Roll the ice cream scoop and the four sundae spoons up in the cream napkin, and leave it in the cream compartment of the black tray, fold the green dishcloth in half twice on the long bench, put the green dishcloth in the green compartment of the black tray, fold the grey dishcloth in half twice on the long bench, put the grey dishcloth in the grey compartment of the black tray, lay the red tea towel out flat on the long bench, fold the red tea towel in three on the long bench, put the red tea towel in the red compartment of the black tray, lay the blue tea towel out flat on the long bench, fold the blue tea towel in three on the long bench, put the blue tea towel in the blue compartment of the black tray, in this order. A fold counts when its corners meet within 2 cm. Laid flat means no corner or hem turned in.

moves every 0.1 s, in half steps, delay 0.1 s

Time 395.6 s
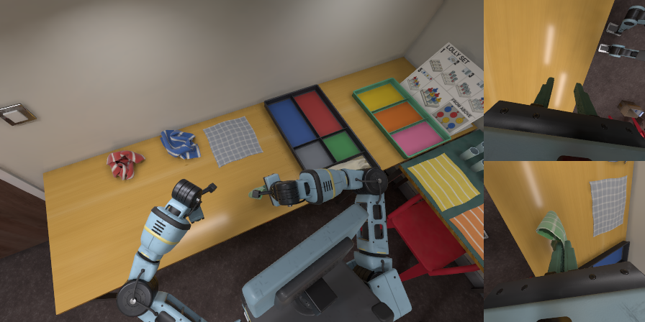C562 R535736346481589542464454581003e620699337 L466735316500600500540500408040e435703250

R513466527496500499500
R513466527496500499500
R510470523496502499500
R506480517
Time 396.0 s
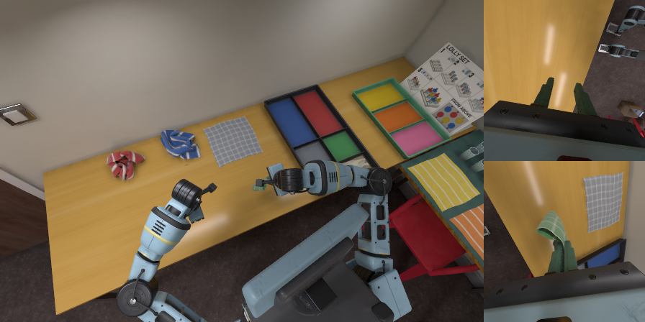C562 R538729352483590540463457582003e622697336 L466735316500600500540500408040e435703250

R503490510498500499500
hold
hold
hold
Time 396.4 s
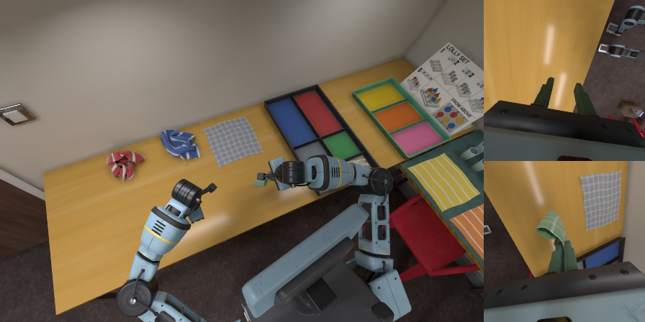C562 R539726355483591538463458583003e622696336 L466735316500600500540500408040e435703250

hold
hold
hold
hold
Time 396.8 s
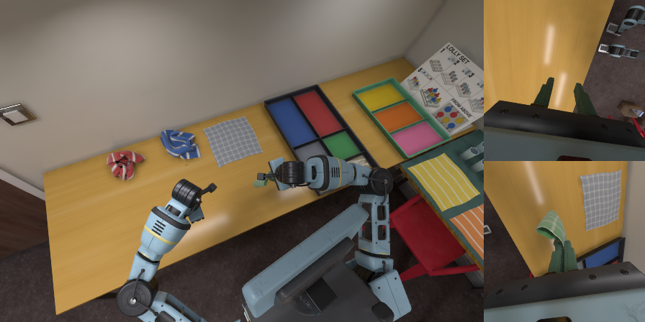C562 R539726355483591538463458583003e622696336 L466735316500600500540500408040e435703250

hold
B501498500
B502495500
B502492500
B503489500
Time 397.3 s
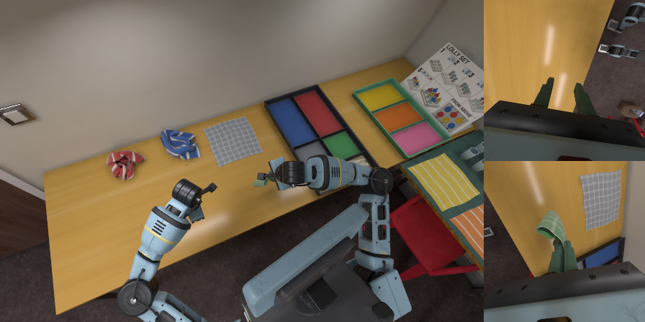C562 R539726355483591538463458583003e623696337 L467735317500600500540500408040e436703251

B504486500
B505484500
B505482500
B506479499
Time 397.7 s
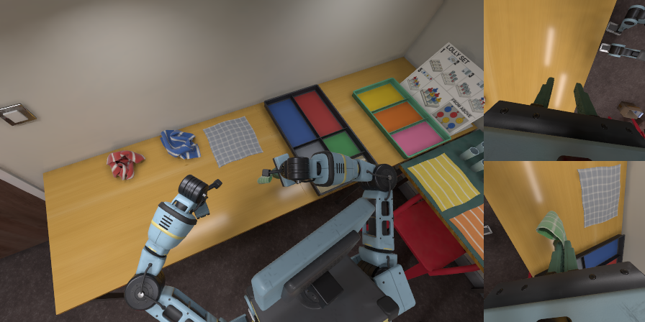C562 R544726359483591538463458583003e627696341 L471735321500600500540500408040e440703254

B506476499
B507474500
B508472500
B508470500
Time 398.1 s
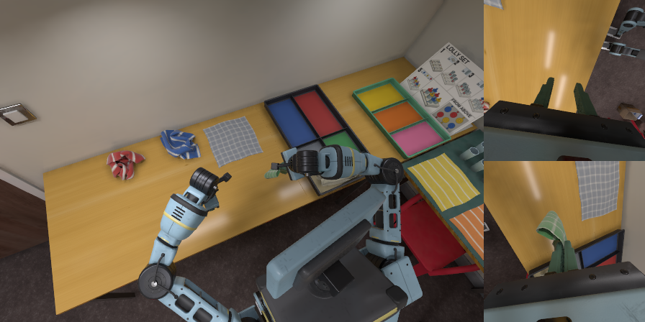C562 R552726366483591538463458583003e636696347 L480735327500600500540500408040e448703261

B509468500
B509467499
B510465499
B510464500
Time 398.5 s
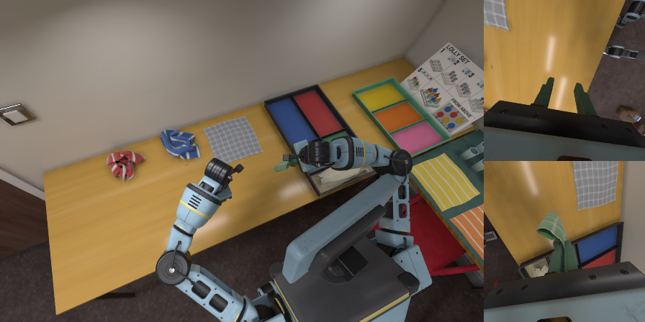C562 R563726375483591538464458583003e647696356 L491735337500600500540500408040e459703270

B510463500
B511462499
B511461499
B511460500
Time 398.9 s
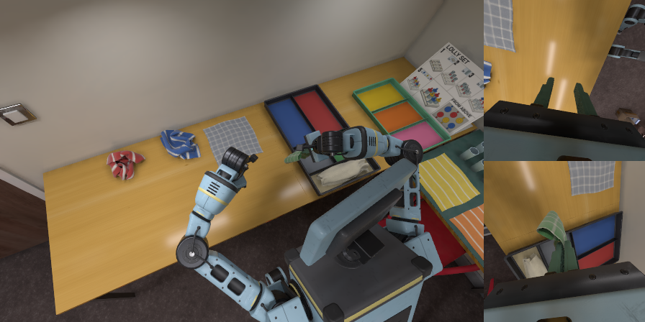C562 R577726385483591538464458583003e660696366 L504735347500600500540500408040e472703281

B511461500
B511461500
B511460499
B511460499
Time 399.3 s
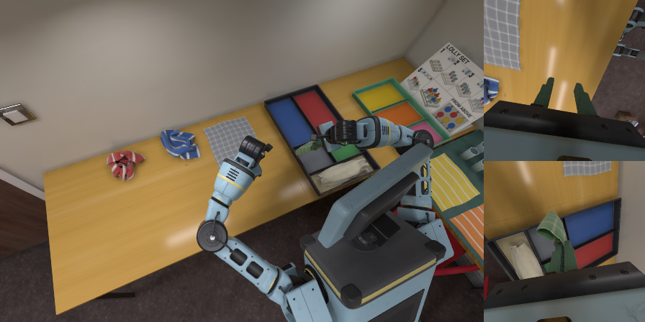C562 R591726397483591538464458583003e674696378 L518735359500600500540500408040e486703292

B511461499
B510463500
B510463500
B510464500
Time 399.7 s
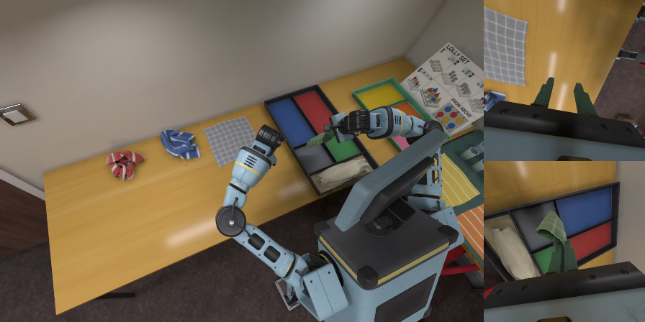C562 R605726408483591538464458583003e688696389 L532735370500600500539500408040e500703304

B510465499
B509467499
B509469500
B508471500
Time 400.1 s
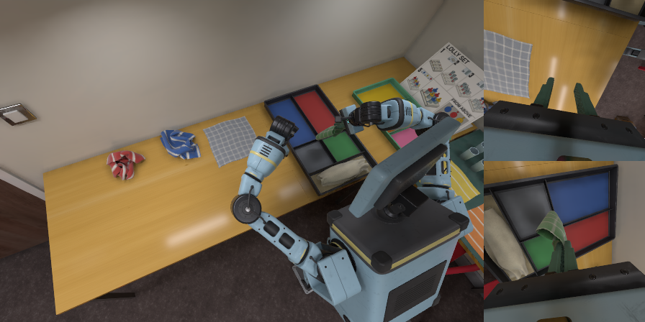C562 R617726418483591538464458583003e701696399 L544735380500600500539500408040e513703314

B507473500
B507475500
B507477500
B506480499
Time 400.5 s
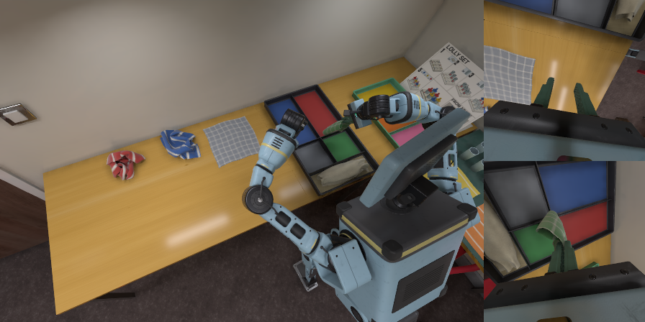C562 R627726426483591538464458583003e710696406 L554735388500600500539500408040e522703322

B505482499
B504485500
B503487500
B503490500
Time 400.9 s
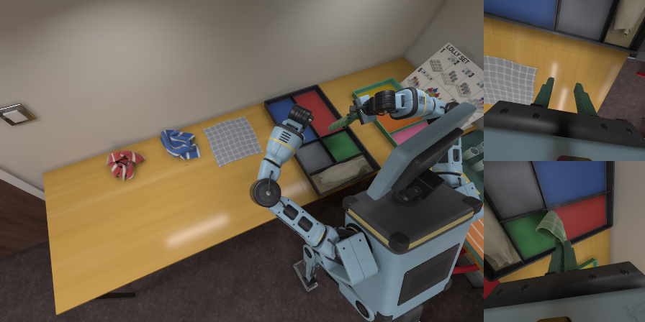C562 R634726431483591538464458583003e717696412 L561735393500600500539500408040e529703327

B502493500
B501496500
hold
hold
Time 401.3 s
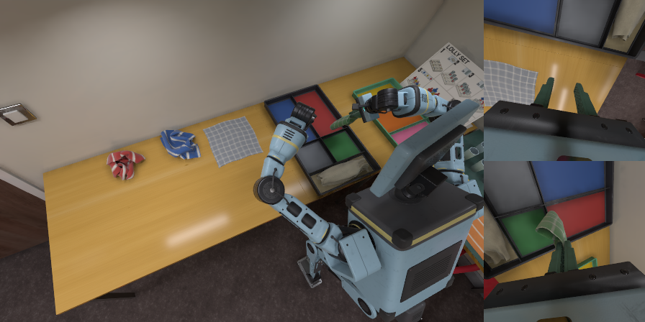C562 R636726433484591538464458583003e720696414 L563735396500600500539500408040e532703329

hold
hold
hold
hold
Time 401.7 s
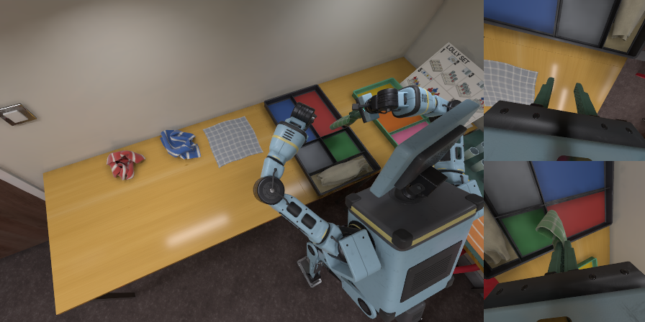C562 R636726433484591538464458583003e720696414 L563735395500600500539500408040e532703329

hold
hold
hold
hold
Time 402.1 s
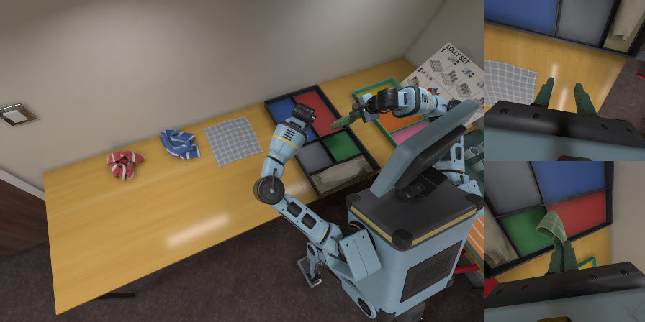C562 R636726433484591538464458583003e720696414 L563735395500600500539500408040e532703329

R501508498
R501518498
R503528497
R505534498
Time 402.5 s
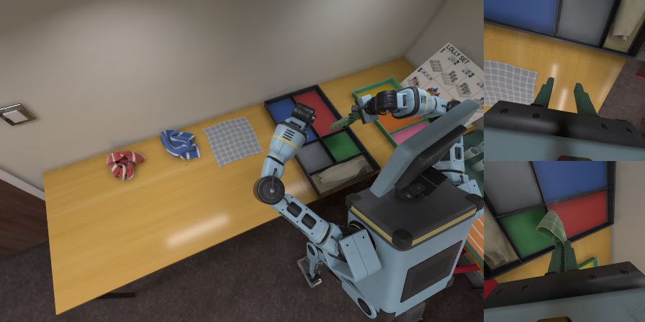C562 R636728433484591538464458584003e720697414 L563735395500600500539500408040e532703329

R506538496500498500500
R507538494
R504536495
R503536497
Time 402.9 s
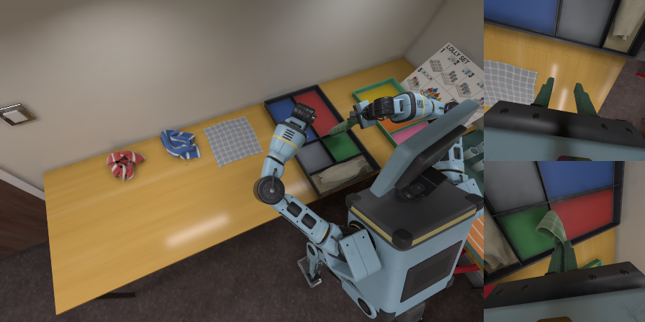C562 R638736432483591539464458583003e722701415 L563735395500600500539500408040e532703329

R505536498
R506536496502498501500
R504536495
R504534495504500501500
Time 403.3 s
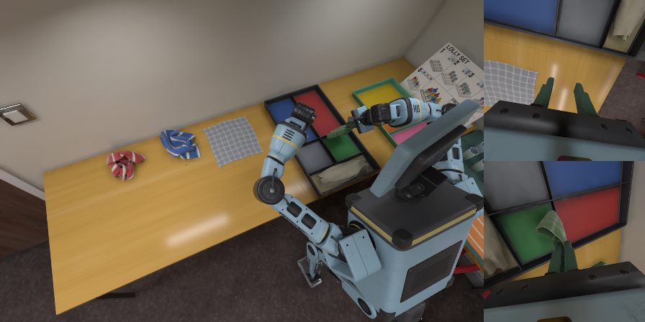C562 R639744431483590539463457582003e724705416 L563735395500600500539500408040e532703329

R503534493507500503500
R501534492509500504500
R502532490509500505500e506508500
R502530488509500505500
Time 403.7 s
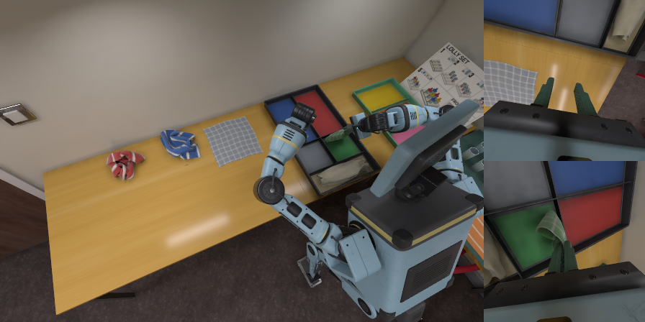C562 R639752429481588544464452580003e726709417 L563735395500600500539500408040e532703329

R504528484511500504500
R507526481511500504500
R511522478513500505500
R511522478510500506500
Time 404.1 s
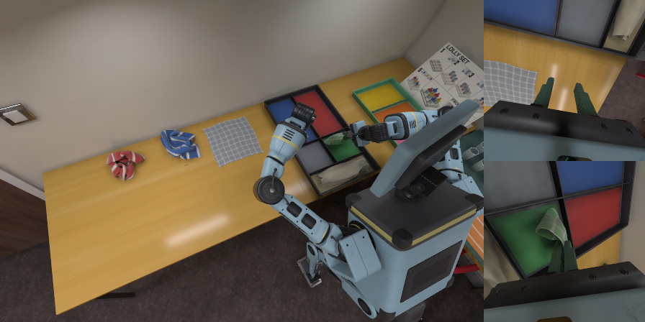C562 R640758426477583551466444576003e727711417 L563735395500600500539500408040e532703329

R511526478507500503500
R510528480
R510530480496500499500
R512532479491500496500
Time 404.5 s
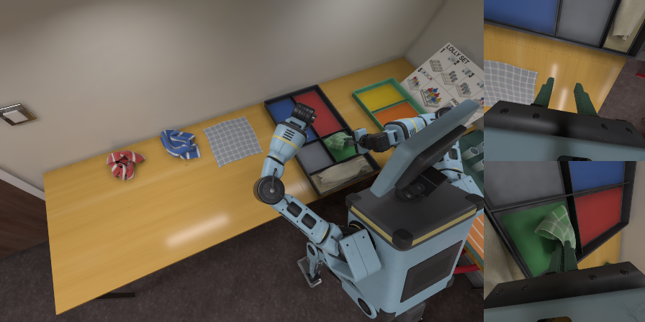C562 R643763421476580555467440573003e728714418 L563735395500600500539500408040e532703329

R510534480489500496500
R505534482489500496500
R502534488486500492500
R501532492484500492500e495504502
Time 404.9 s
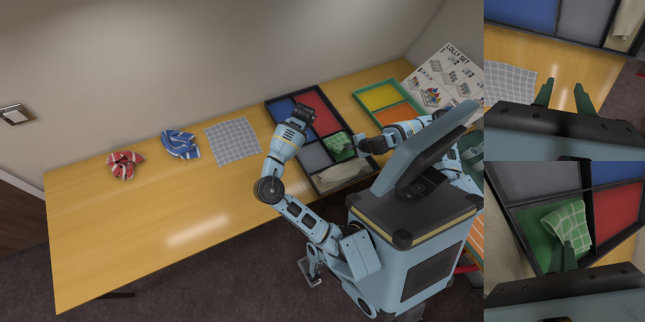C562 R644771417479585548465448578003e728717418 L563735395500600500539500408040e532703329

R502526494485500494500e496506500
R502520494489500496500e497510501
Re502504501
R500504500498500499500
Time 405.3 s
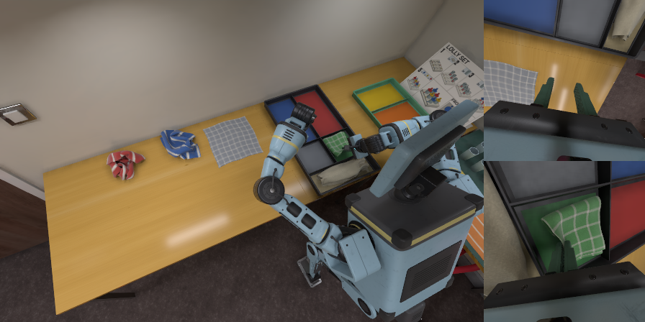C562 R645776416483590539463457583003e727719419 L563735395500600500539500408040e532704329

hold
R500502500
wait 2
R501500498
R502498494
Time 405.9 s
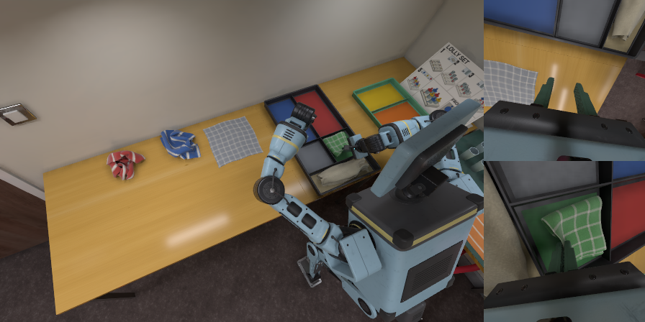C562 R645776416483591539463458583003e727719419 L563735395500600500539500408040e531703329

R502498490
R502498488498500499500
R503500486
R505500487498500499500
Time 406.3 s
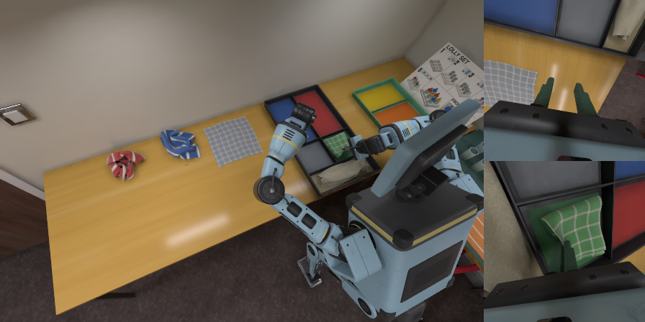C562 R645776414483591538463458583003e727719419 L563735395500600500539500408040e531703329

R504500489
R504502491498500499500
hold
hold
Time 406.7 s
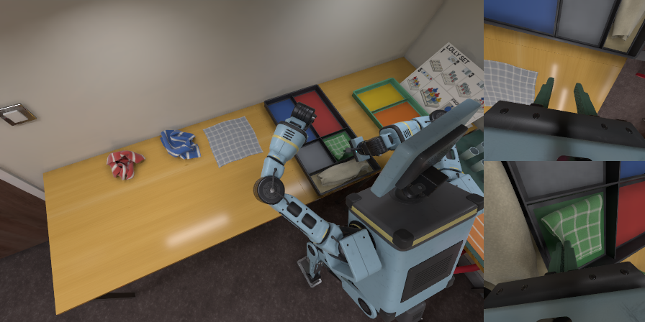C562 R646776412483591538463459583003e727719419 L563735395500600500539500408040e531703329

hold
R499498504500500500515
R497496507500500500517
R496494509
R496494509
